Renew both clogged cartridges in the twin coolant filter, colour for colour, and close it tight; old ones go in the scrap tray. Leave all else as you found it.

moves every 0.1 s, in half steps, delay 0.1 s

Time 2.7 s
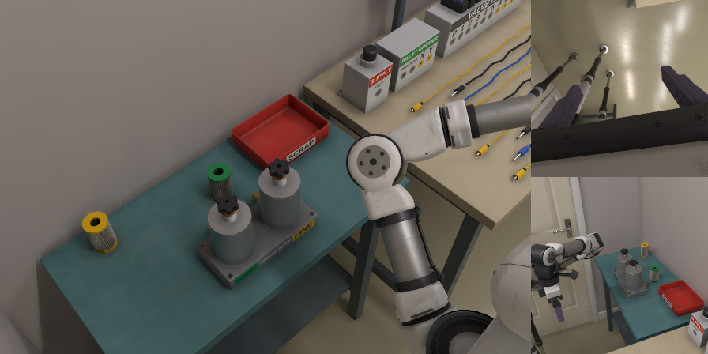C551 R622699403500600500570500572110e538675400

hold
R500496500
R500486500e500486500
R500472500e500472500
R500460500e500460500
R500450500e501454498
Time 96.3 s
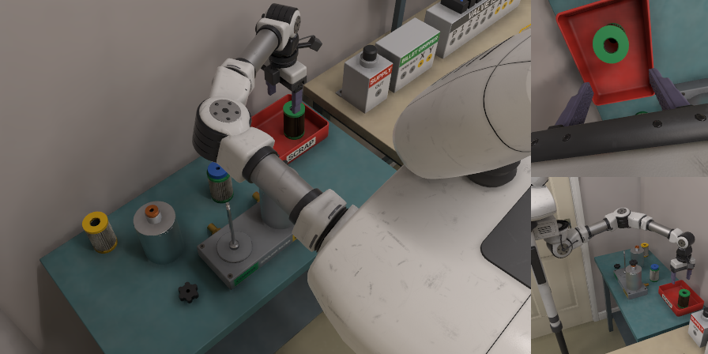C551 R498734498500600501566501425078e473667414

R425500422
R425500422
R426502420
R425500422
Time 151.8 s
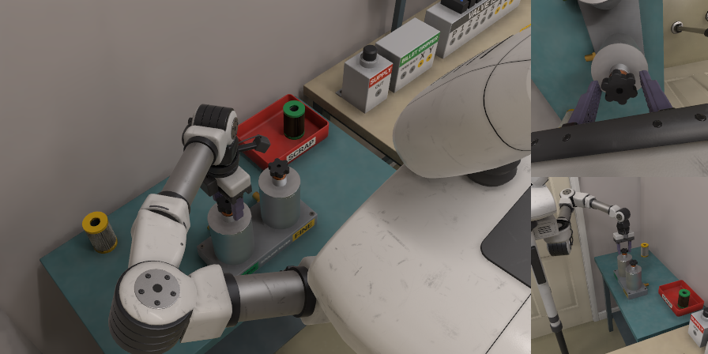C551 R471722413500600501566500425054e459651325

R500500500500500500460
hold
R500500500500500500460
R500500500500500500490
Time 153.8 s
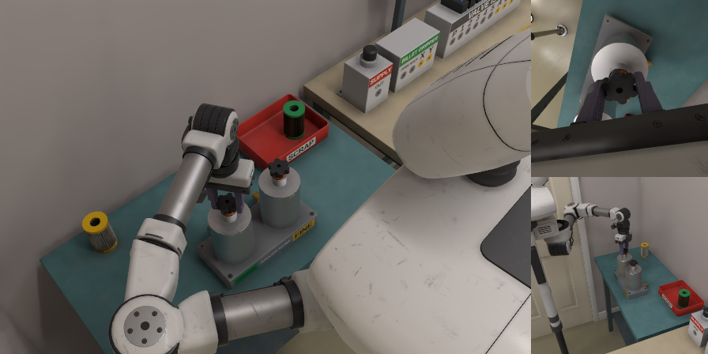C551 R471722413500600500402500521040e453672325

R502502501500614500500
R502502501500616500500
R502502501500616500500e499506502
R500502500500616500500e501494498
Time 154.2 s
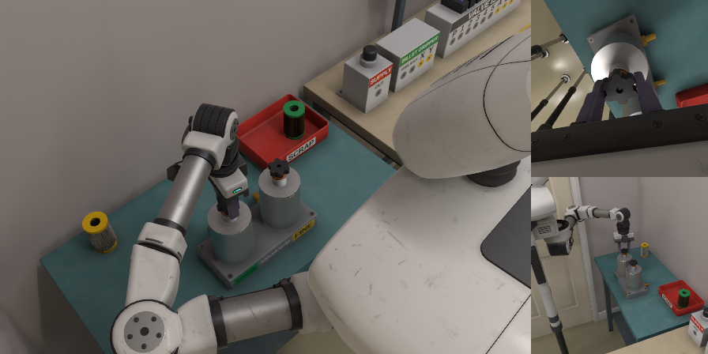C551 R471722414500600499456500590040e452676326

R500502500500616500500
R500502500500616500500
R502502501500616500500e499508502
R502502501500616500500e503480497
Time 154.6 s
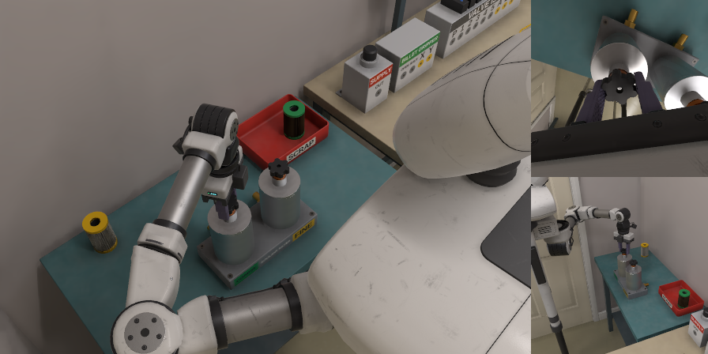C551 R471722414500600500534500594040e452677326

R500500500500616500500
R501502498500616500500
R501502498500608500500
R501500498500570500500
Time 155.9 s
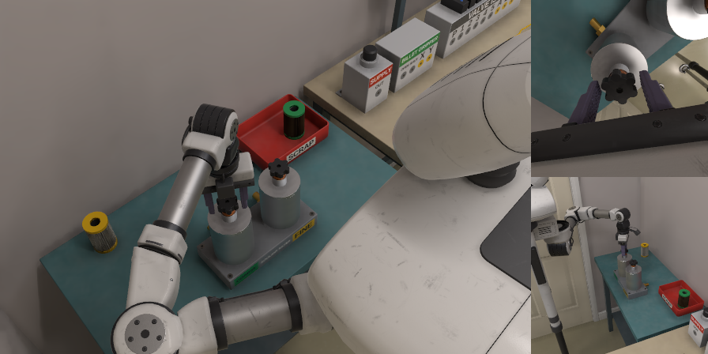C551 R471722413500600500598500519054e452678326

R501502498500414500500
R501500498500390500500
R500500500500386500500
R499500502500384500500
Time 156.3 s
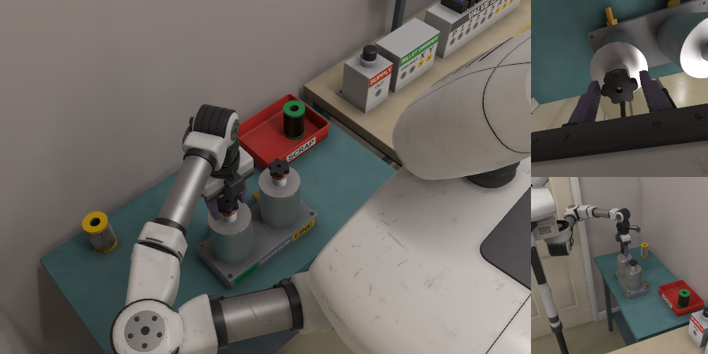C551 R471722413499600500571501571054e453675325

R498500499500384500500
R500500500500384500500
R500500500500384500500
R500500500500384500500
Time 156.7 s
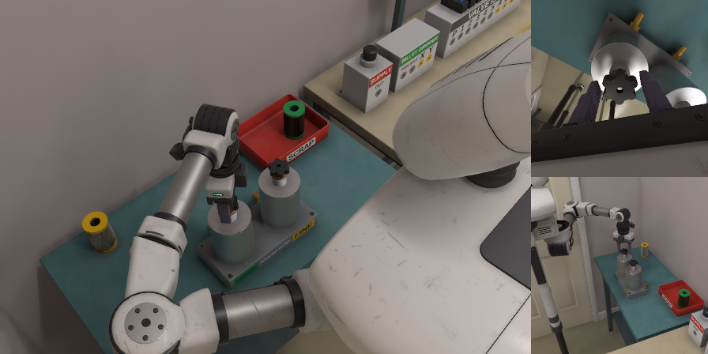C551 R471723414500600499498501600054e454670325

R500500500500384500500
R500500500501386498500
R500500500501386498500
R500498500502384501500
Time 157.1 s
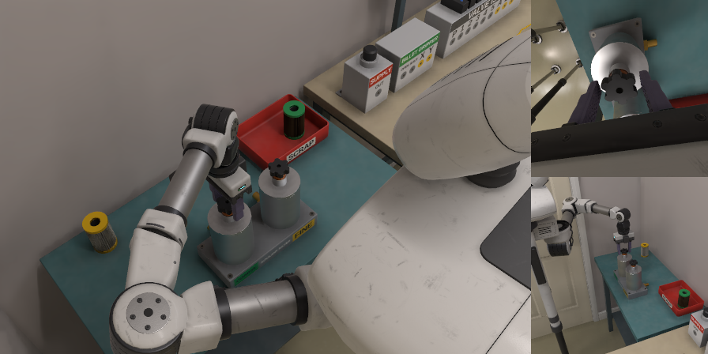C551 R471723414501600499426501568054e455663325

R500500500500384500500
R500500500500384500500e507470501
R500500500500384500500
R500500500500386500500e507474501
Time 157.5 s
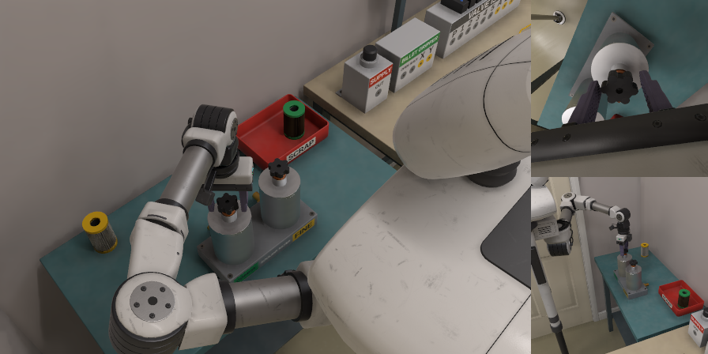C551 R471722413501600500400501493054e457657324

R500500500500386500500e501498498
R500500500500384500500
R500500500500384500500e500504500
R500500500500384500500e498506499
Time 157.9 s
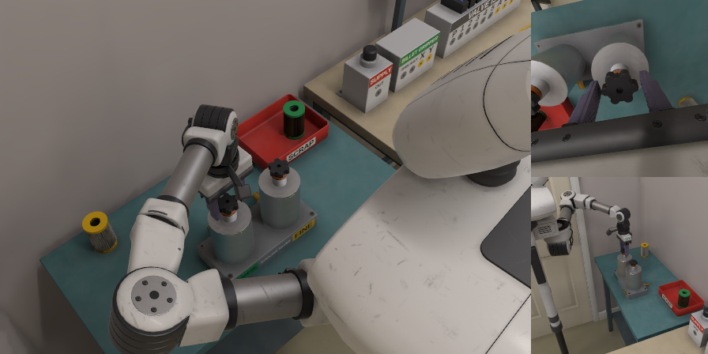C551 R471723413501600500436500423054e458654325

R500500500500386500500
R500500500500384500500e498504499
R500500500500384500500e499504502
R502500501500384500500
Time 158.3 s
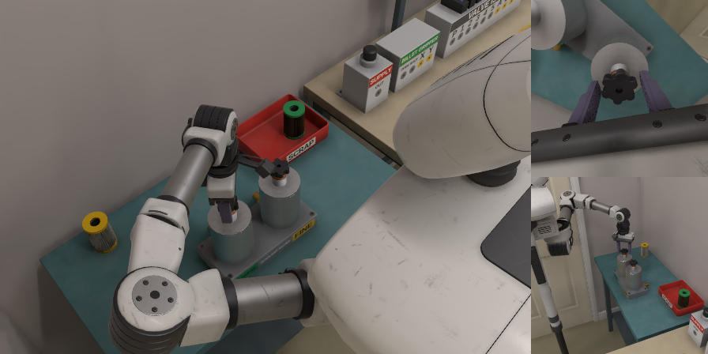C551 R471722413500600501511501401054e458653324

R500500500500392500500e500500500
R500500500500430500500e494518501
R500500500500472500500
hold
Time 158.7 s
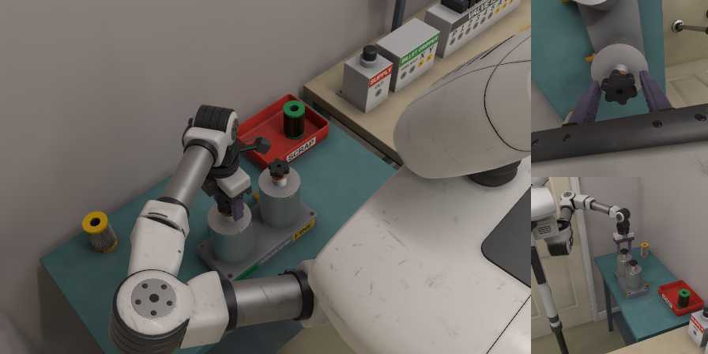C551 R471723413500600501566501425054e457655324

hold
R500500500500500500500
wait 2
R500500500500500500460
R500500500500500500460
R500500500500500500460
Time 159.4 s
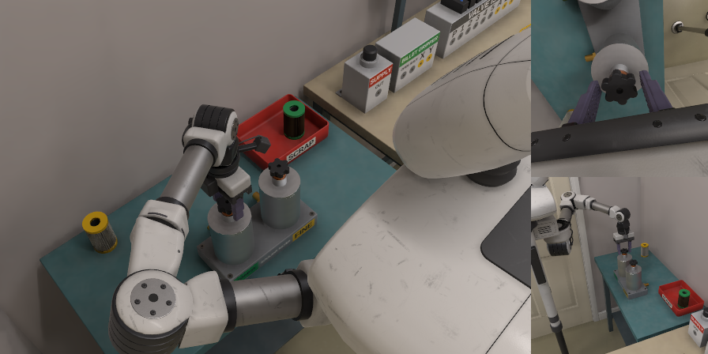C551 R471723413500600501566501425054e457655324

R500500500500500500460
R500500500500500500460
hold
R500500500500524500500
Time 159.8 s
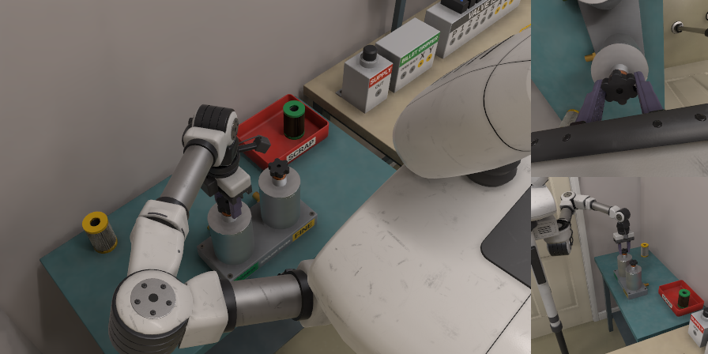C551 R471723413500600501566501425040e457655324

R500500500500568500500
R500500500500602500500
R500500500500614500500e489540501
R500500500500614500500
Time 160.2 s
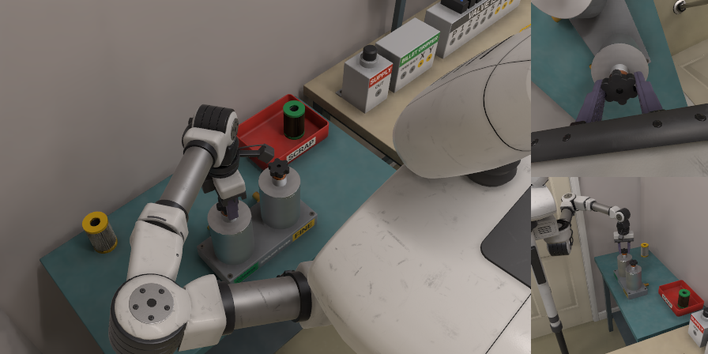C551 R471723413500600501532501405040e456658324

R500500500500616500500
R500500500500616500500
R500500500500616500500
R499500502500616500500
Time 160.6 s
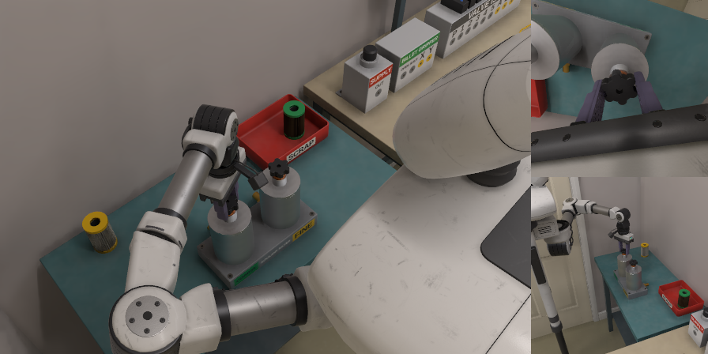C551 R471723413501600500454501411040e455665324

R499500502500616500500e493532505
R499500502500614500500
R499500502500614500500
R500500503500616500500
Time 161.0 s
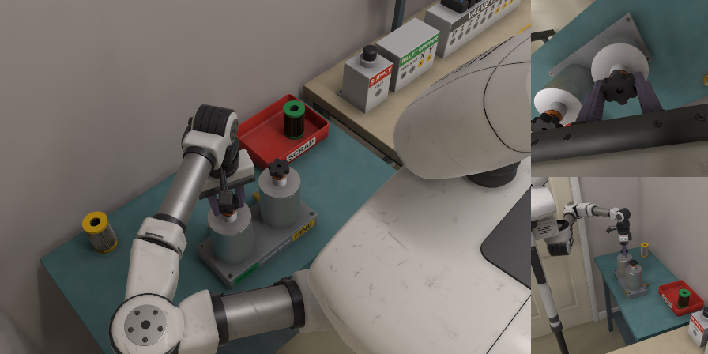C551 R471723413501600500404501471040e453671325

R500500503500616500500
R502500501500616500500
R502500501500616500500
R502500501500616500500e500494500
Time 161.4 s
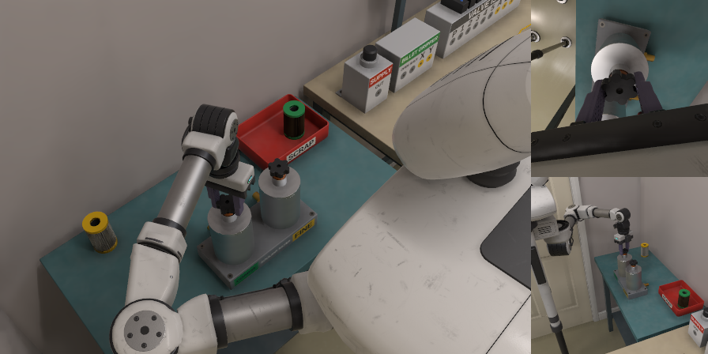C551 R471723413500600499408501540040e453676326

R502500501500616500500
R502500501500616500500
R502500501500616500500
R502500501500616500500e500498500
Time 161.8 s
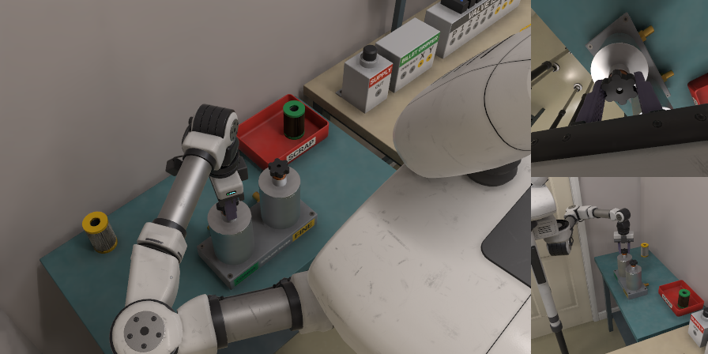C551 R471723414500600499475501597040e452677326

R502500501500616500500e503478497
R502500501500616500500
R502500501500616500500
R502500501500616500500
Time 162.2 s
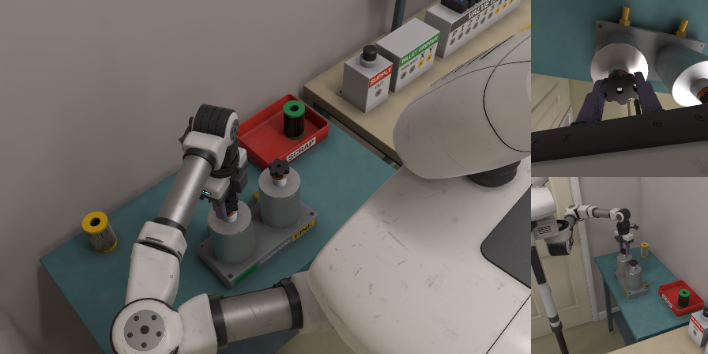C551 R471723414499600500552501585040e453676326

R502500501500618500500
R502500501500596500500
R500500500500556500500
hold
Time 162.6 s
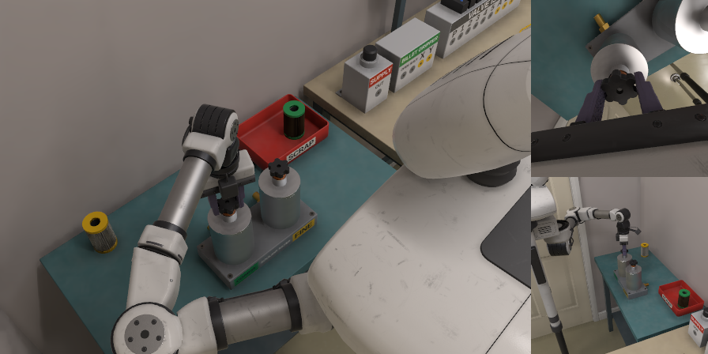C551 R471723414499600500595501530041e452680326

R501500498
hold
R501500498500510500500
R501500498500512500500
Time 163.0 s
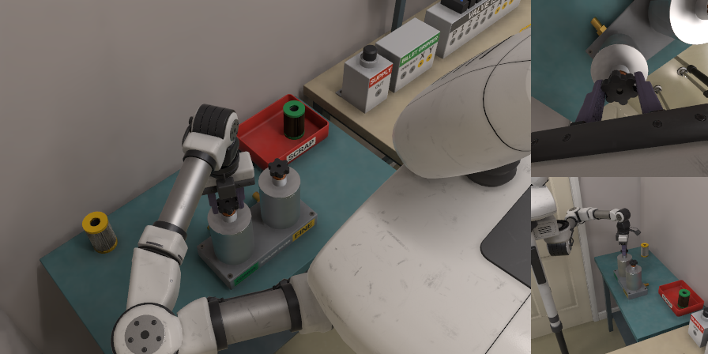C551 R471723414499600500597501523041e452680326

R501500498500516500500
R501500498500518500500
R501500498500518500500
R500500500500518500500
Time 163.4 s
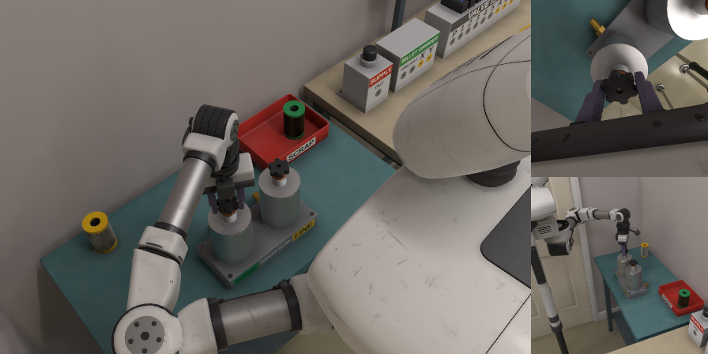C551 R471723413499600500598501518042e452680326

R500500500500518500500
R500500500500516500500
hold
hold
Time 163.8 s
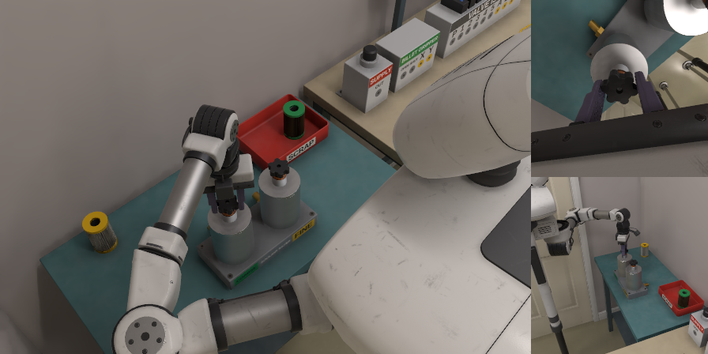C551 R471723413499600501599500513042e452680326

R500500500500504500520
R502500501500498500500
hold
hold
hold
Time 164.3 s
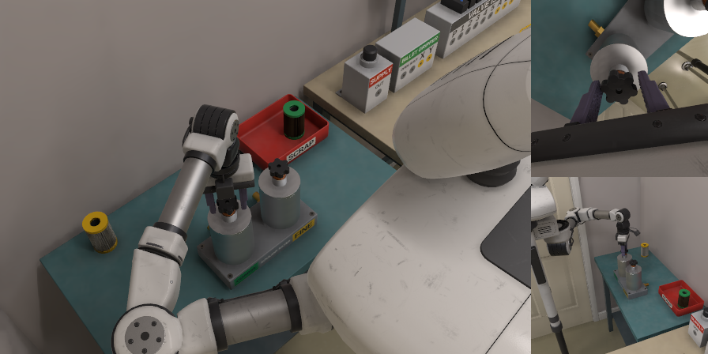C551 R471723414499600501599500515050e452680326

hold
hold
R500490500500498500500
R500478500
R502456501500498500500e504446498
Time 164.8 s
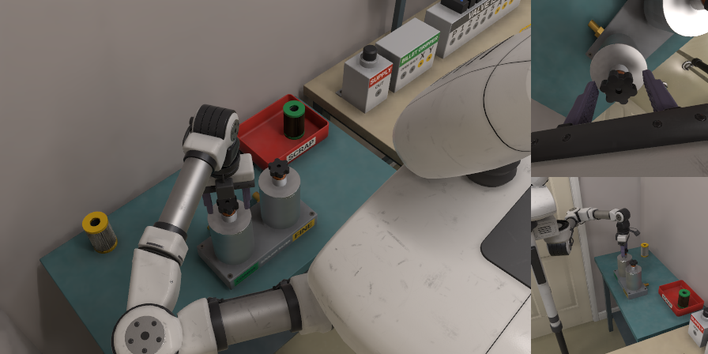C551 R471722414499600500599500514062e452680326

R508444506e506426505
R529446524500498500500
R557460547
R574480564498498499500
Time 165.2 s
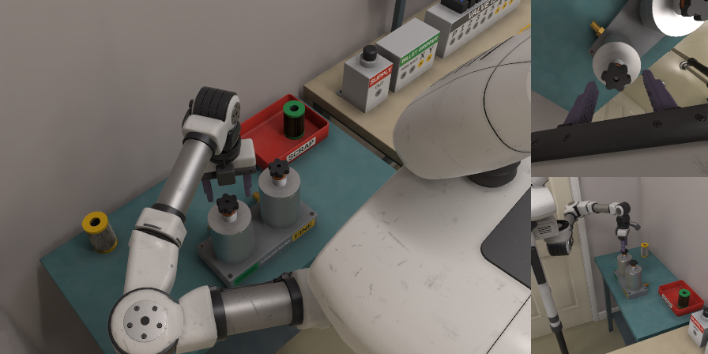C551 R474712415499600501599501516062e453669329

R582496571
R583506569500498500500
R577512564
R554532548500498500500
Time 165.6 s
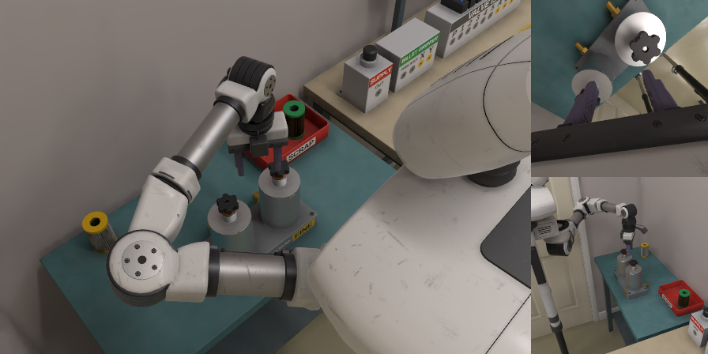C551 R489710429499600500599501517062e450663348

R529552527500496500500
R511552509
R502538501
R500526500
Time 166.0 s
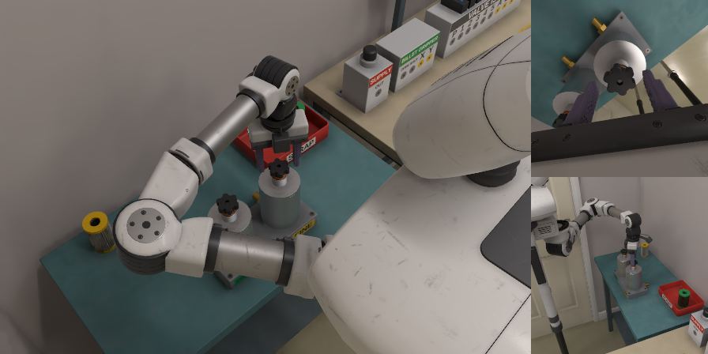C551 R497719436499600499598501519062e450665359

R500520500501498498500
hold
R498504499
hold
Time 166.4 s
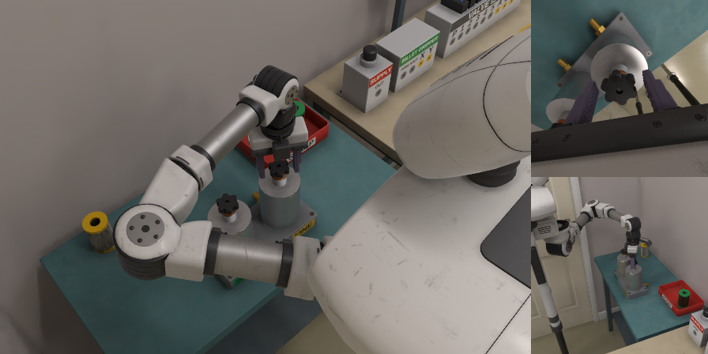C551 R497723436500600500598500520062e449667359

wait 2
R500500500500500500460
R500500500500500500460
R500500500500500500460
R500500500500500500460
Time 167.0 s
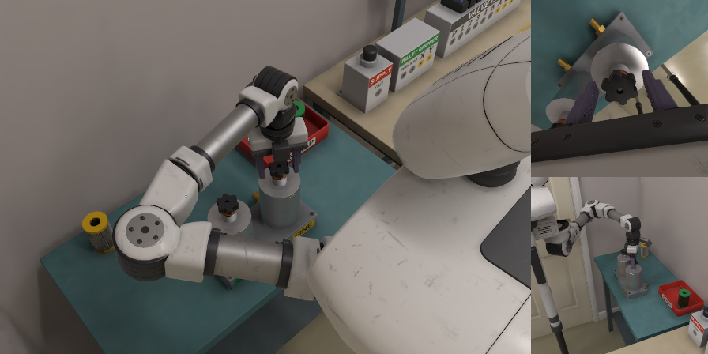C551 R497723436500600500598500520055e449668358

R499500502500500500460
hold
hold
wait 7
R499500502500484500500
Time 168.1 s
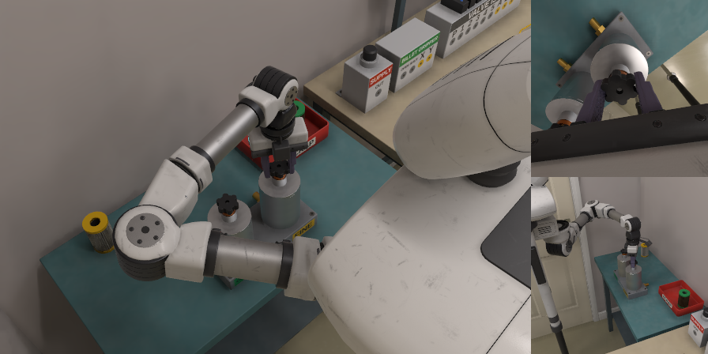C551 R497723436500600500598500520040e449668359

R500500500500470500500
R500500500499460502500
R500500500499460502500
R500500500499460502500
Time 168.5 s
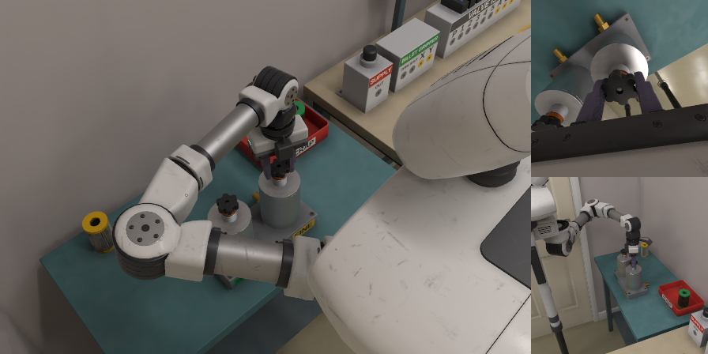C551 R497723436500600500592500539040e450666358

R500500500499454502500
R500500500499430502500
R499500502499404502500
R500500500499390502500
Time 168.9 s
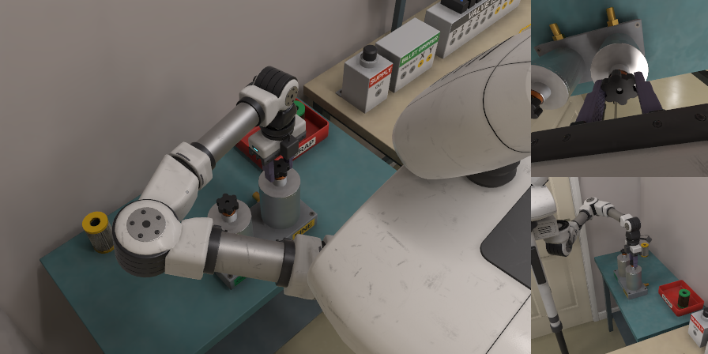C551 R497723436500600500569500572040e450664358

R500500500500386500500
R500500500500384500500
R500500500500384500500
R500500500500384500500e504486501
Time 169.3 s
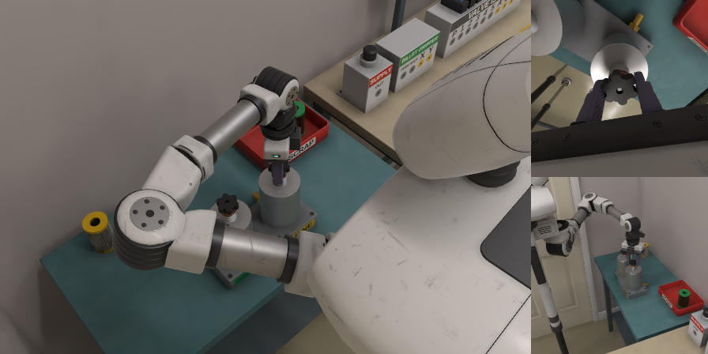C551 R497723436500600500496500600040e452657357

R499500502498386499500e502496504
R499500502498386499500
R500500503498384499500e499504504
R500500503498384499500e497508503
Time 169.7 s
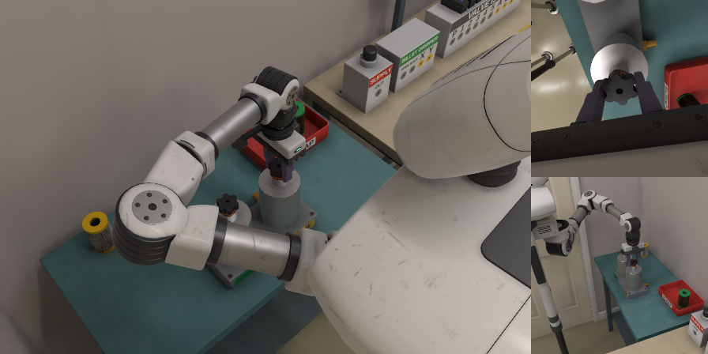C551 R496723436500600500433500574040e453653357

R500498503500384500500e500500503
R500500503500384500500e497504500
R500500503500384500500
R499498502500386500500e499504502
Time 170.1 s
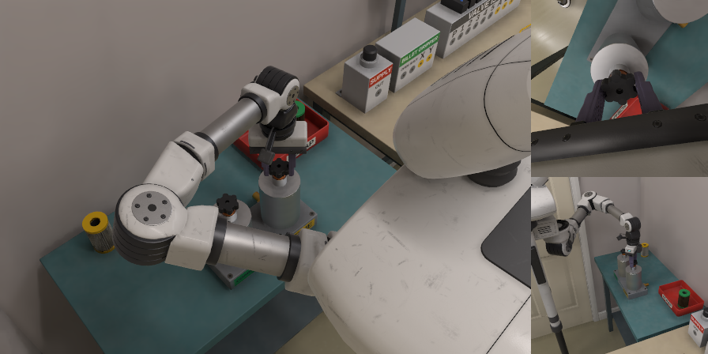C551 R496723436500600500400500503040e453654357

R499498502501386498500e498508499
R499498502501384498500
R499498502500384500500e500496497
R499498502500384500500e497504497
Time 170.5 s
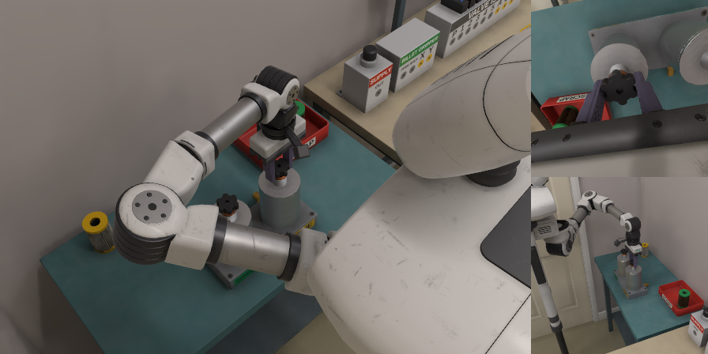C551 R497723436500600500436500423040e453654358

R499498502500384500500
R499498502500386500500e498504499
R499498502500386500500e497506497
R499498502500384500500
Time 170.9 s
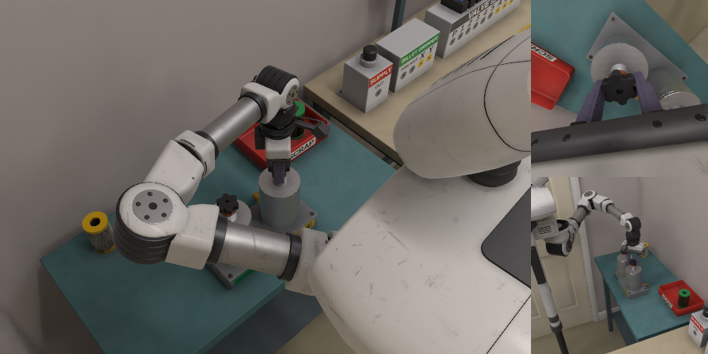C551 R497723436500600500510500401040e453654358

R499498502500392500500
R499498502500428500500
hold
hold
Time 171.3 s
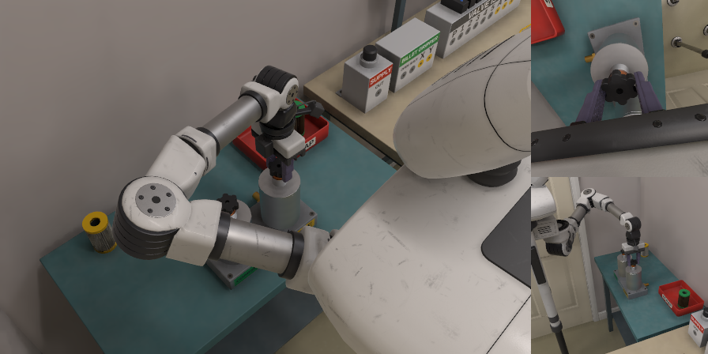C551 R497723436500600500566500425040e454650357

hold
R499498502500500500514
hold
hold
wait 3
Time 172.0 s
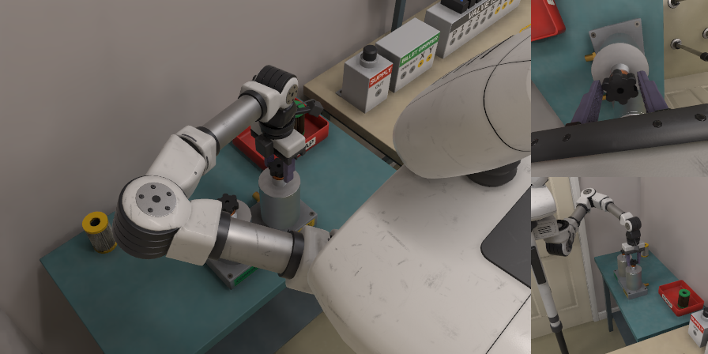C551 R496722436500600500567500425054e454650357

R501500498500526500500
R501500498500568500500e488528498
R500502500500602500500
R500502500500614500500
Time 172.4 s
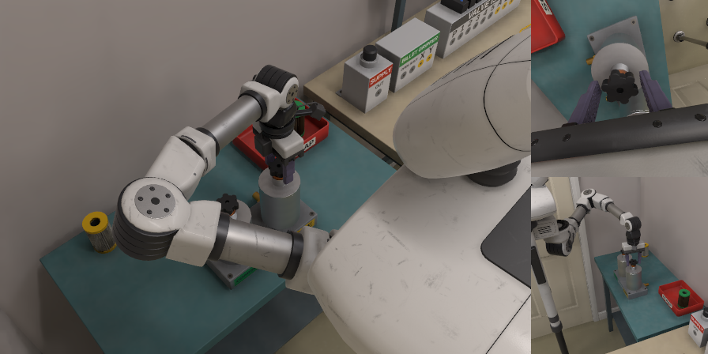C551 R497722436500600500550500413054e454652357

R500500500500614500500
R500500500500614500500
R500500500500616500500
R500500500500616500500e490536502
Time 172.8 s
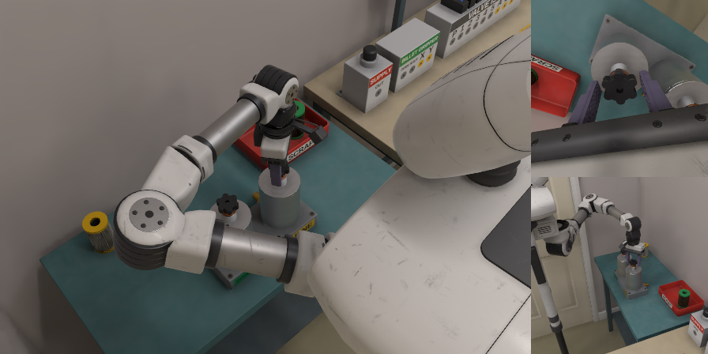C551 R496722436500600500473500404054e451659358

R500500500500616500500
R500500500500616500500
R500500500500616500500
R500500500500614500500
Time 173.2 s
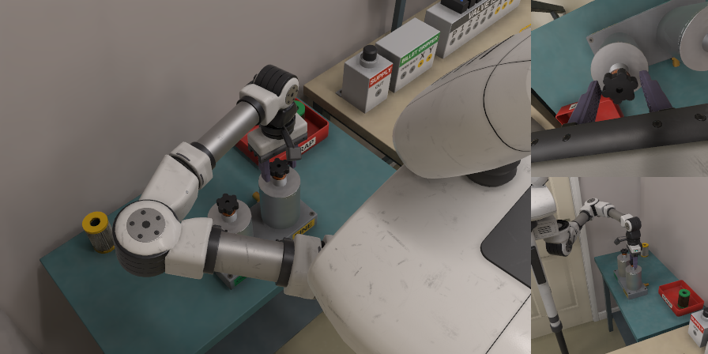C551 R496722436500600500412500453054e450666359

R500500500500614500500e495532503
R500500500500616500500
R500500500500616500500
R500500500500616500500
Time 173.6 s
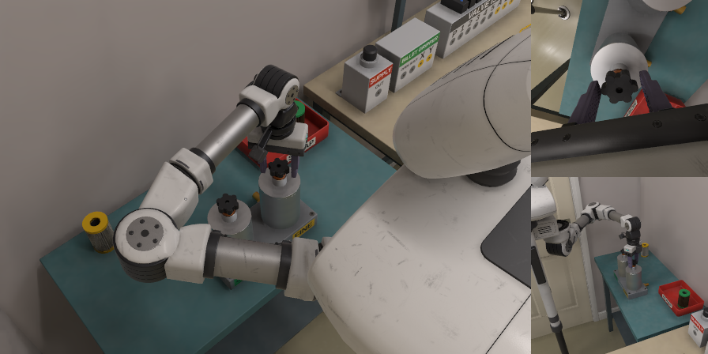C551 R496722436500600500405500531054e449672360

R500502500500614500500
R500502500500614500500
R502500501500616500500
R502500501500616500500e502498504
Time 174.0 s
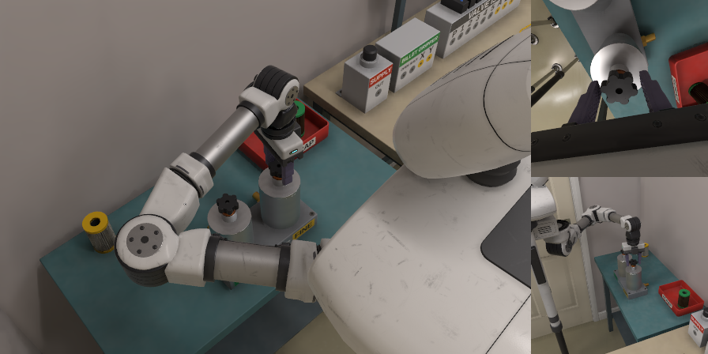C551 R496723436500600500456500590054e448676360

R500500500500616500500e501488498
R498500499500614500500
R498500499500616500500
R499500502500616500500
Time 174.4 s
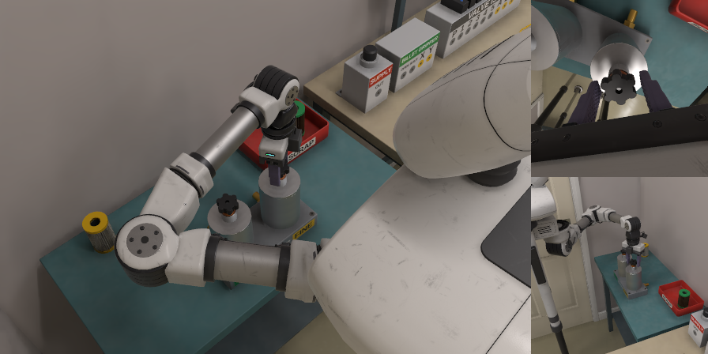C551 R497723436500600500534500594054e448676360

R499500502499616502500e500488500
R500500500500614500500e503480500
R500500500500590500500
R500500500500548500500
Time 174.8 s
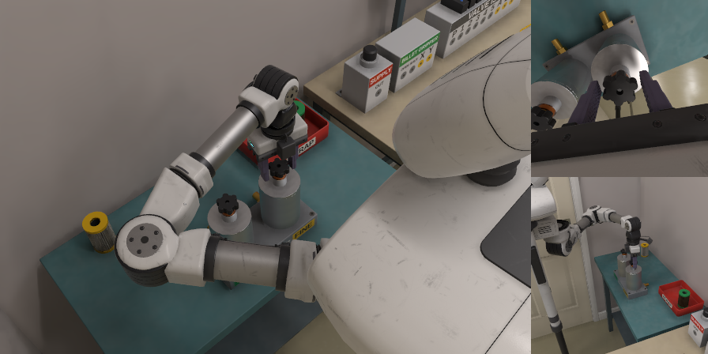C551 R496723436499600500592501540054e448675360

R500500500500516500500
hold
hold
hold
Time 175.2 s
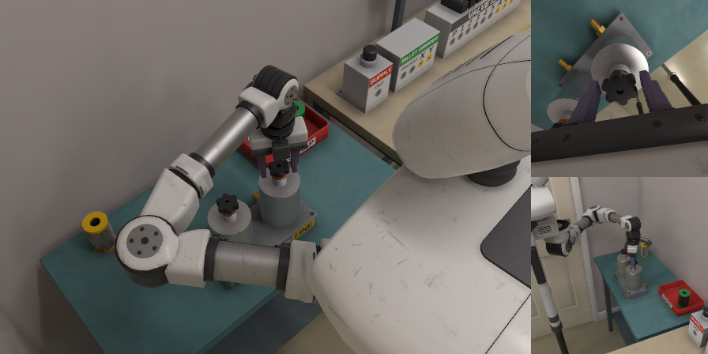C551 R497723436500600500598500519054e448676360

R500500500500498500460
R500500500500500500460
R500500500500500500460
hold
hold
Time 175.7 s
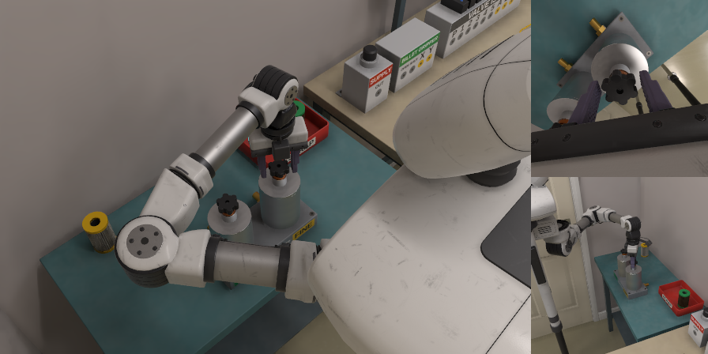C551 R497723436500600500598500519053e448676360

R500500500500500500460
R500500500500492500500
R500500500500456500500
R500500500500414500500
